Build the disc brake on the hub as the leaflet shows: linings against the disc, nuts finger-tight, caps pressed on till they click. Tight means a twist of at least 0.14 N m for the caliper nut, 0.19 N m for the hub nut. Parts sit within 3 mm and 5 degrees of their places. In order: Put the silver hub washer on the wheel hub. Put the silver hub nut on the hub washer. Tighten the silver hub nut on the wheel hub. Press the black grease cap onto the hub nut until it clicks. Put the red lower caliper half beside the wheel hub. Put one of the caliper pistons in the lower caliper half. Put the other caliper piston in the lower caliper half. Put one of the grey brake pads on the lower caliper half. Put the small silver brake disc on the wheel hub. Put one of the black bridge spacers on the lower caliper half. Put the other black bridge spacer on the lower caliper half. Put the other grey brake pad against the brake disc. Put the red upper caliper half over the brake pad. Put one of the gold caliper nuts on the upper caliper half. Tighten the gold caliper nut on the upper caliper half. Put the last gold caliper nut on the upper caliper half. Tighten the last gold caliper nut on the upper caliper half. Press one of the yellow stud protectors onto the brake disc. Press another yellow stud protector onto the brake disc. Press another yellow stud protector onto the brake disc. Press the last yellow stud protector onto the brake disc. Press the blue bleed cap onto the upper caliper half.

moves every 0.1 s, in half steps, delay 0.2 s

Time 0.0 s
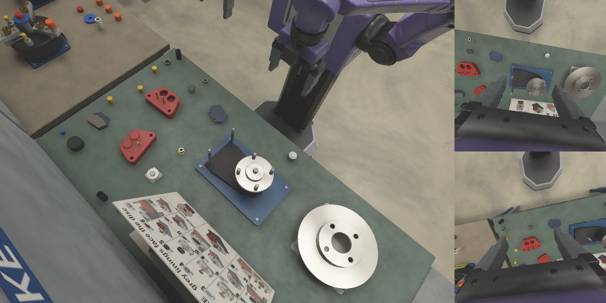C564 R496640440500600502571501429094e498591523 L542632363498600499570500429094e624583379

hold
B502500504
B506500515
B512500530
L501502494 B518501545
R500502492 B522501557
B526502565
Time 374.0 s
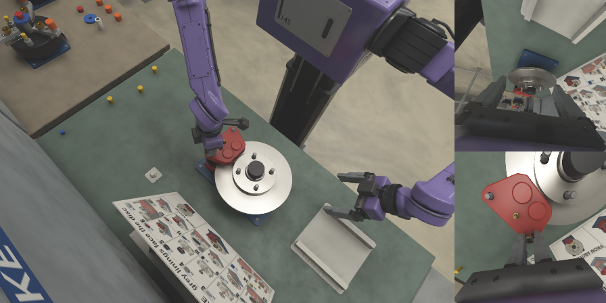C564 R495687342501600501518501402018e483581408 L575674306443575533449499414094e672630341

hold
R500500500500502500504
hold
hold
hold
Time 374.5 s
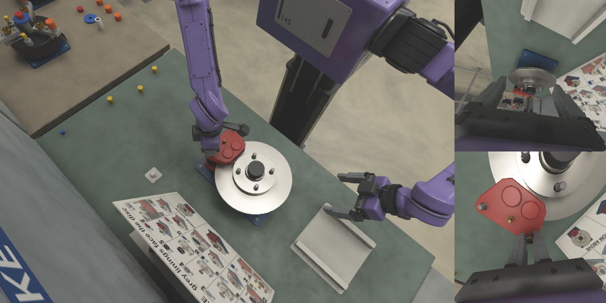C564 R495687342501600501506501400017e484581407 L575674305443575533449499414094e672630341

hold
R500500500500498500514
R500500500500498500513
hold
R498500500500500500500
R498494500
R498484502
R500468502
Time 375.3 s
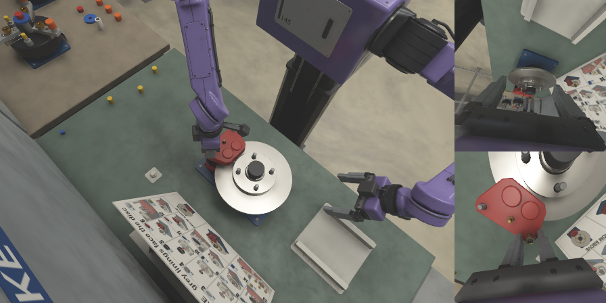C564 R495687342501600501507501400030e484581408 L576674305443575533449499414094e672630341

R500454502
R502450500
R502456500
R502470500
R500484500
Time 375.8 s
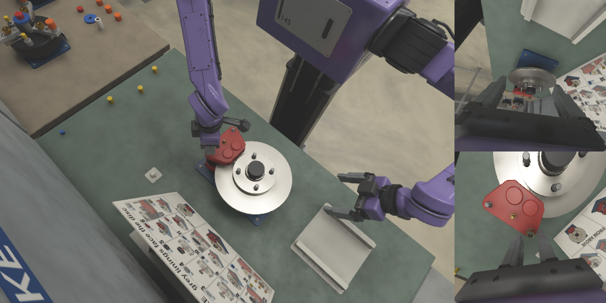C564 R495679342501600501507501400030e484576410 L576674305443575533449499414094e672630341

hold
hold
hold
R499500506500496500500
R497500514500492500500
R496502526500482500500
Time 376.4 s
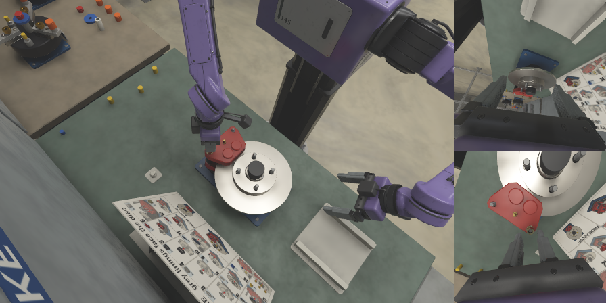C564 R495676342501600501507501400030e484575411 L575674305443575533449499414094e672630341

R493504537500474500500e476492525
R491504549500464500500e467492536
R487504558500458500500
R485504564500454500500
R485506566500452500500
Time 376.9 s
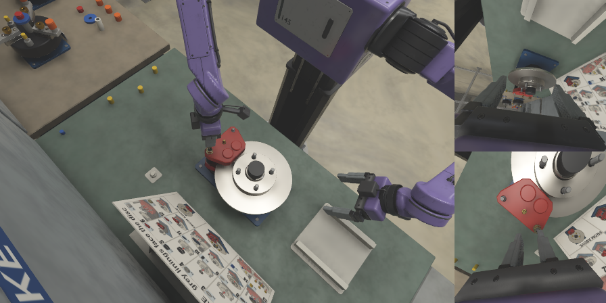C564 R494677349501600501523501403030e479573417 L576674305443575533449499414094e672630341

R485506566500452500500
R484508568500452500500
R486508569500452500500e461500553
R486508569502452500500e463502553
R489506567502452500500e465504554
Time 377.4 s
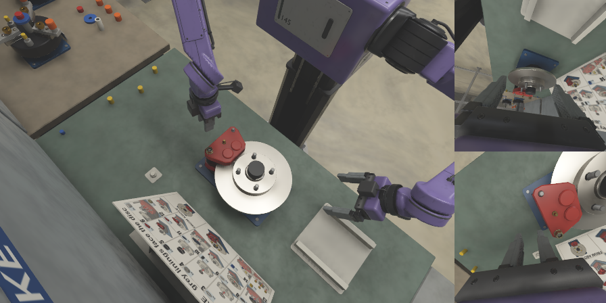C564 R491678363500600501555501417030e472571427 L576674305443575533449499414094e672630341

R487506567502452500500e469504554
R487506567500452500500e468504558
R487506567500452500500e470506559
R489508567500452500500e472508559
R491510568502452500500e474512558
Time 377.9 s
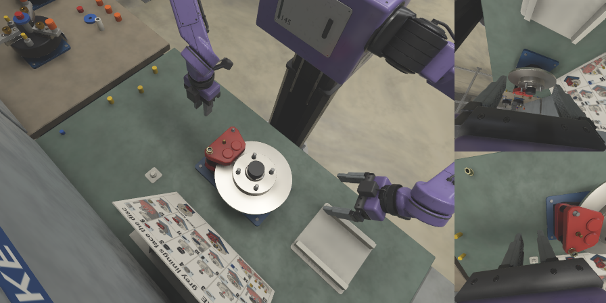C564 R488680378500600501581501441030e465572440 L576674305443575533449499414094e672630341

R491514564502454500500
R492518562502454500500
R494524560500452500500
R496528561500452500500
R496530561500452500500e481526547
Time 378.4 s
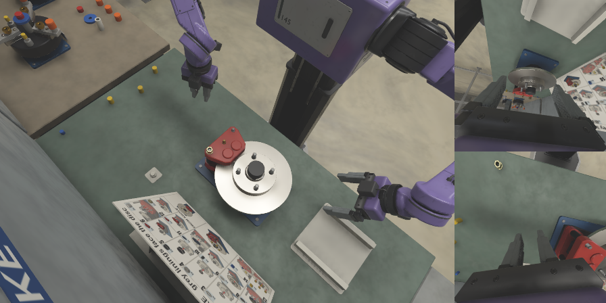C564 R486682391499600501596501472030e460575451 L575674305443575533449499414094e672630341

R496532561502452500500e481528547
R497534559500452500500e483530545
R497534557500452500500e486530544
R497534557500452500500e488528544
R497534557502452500500e490530545
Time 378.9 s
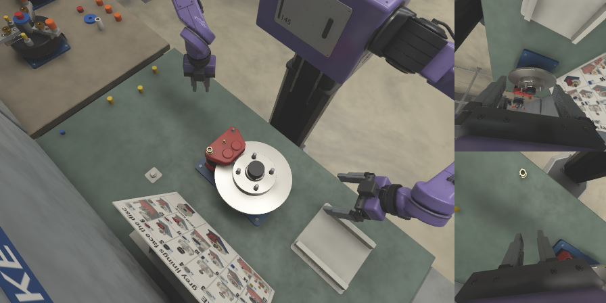C564 R484689404499600501600501507030e456581461 L575674305443575533449499414094e672630341

R497536557502452502500e492530545
R497534557500452502500e494528546
R497534557500452500500e495526548
R497532557500452500500e499526551
R499534557500452500500
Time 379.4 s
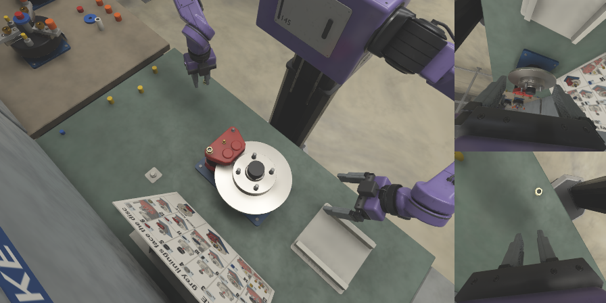C564 R483696416498600500591502541030e455587471 L575674305443575533449499414094e672630341

R500532555500452500500
R500534551500452500500
R504536546502452500500
R507540541502452500500
R508542535500454500500e494526507
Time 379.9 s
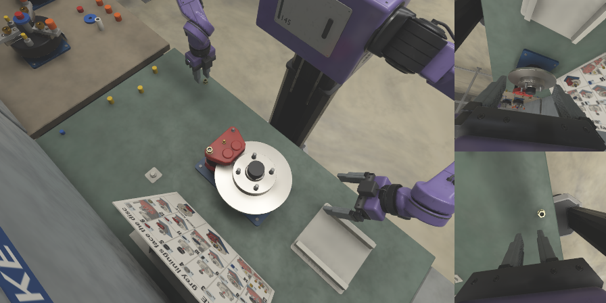C564 R483703427499600499572501570030e455592480 L575674306443575533449499414094e672630341

R507540530500458500500e495526505
R508534527500464502500
R505526522500472502500
R505518513500480500500
R503510507
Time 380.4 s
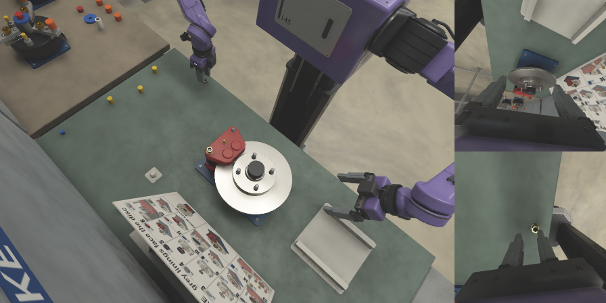C564 R484712434498600499547501588030e454596481 L575674306443575533449499414094e672630341

hold
hold
hold
R500502502
R499506504
R501510504
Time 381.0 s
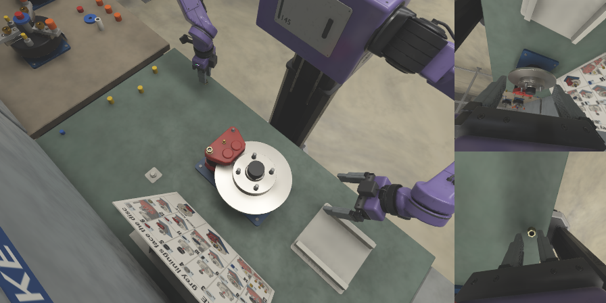C564 R485713435499600499541501591030e454597480 L575674306443575533449499414094e672630341

R501516506
R501520506
R501522506
R502522502
R500520500
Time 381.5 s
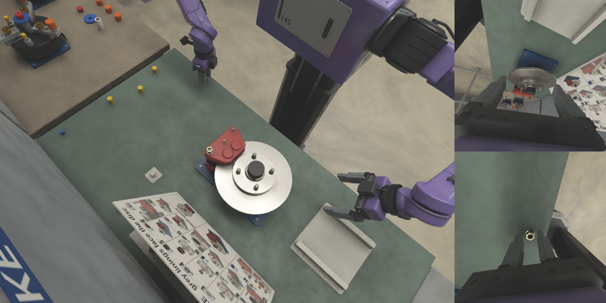C564 R485717436499600499541501591030e453599480 L575674305443575533449499414094e672630341

R500516500
R500510500
hold
hold
hold
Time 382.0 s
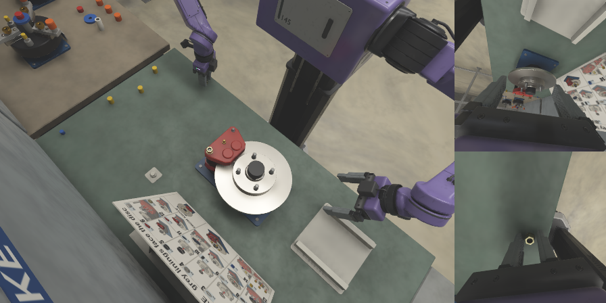C564 R485720436499600499541501591030e453602479 L575674305443575533449499414094e672630341

R500500500500500500494
hold
R500500500500500500494
hold
R500500500500500500494
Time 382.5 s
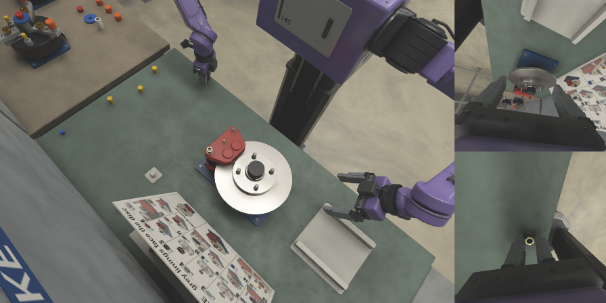C564 R485720436499600499541501591018e453602479 L575674305443575533449499414094e672630341

hold
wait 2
R500496500500500500494
R500492498
R500484498
R501476496500496500500
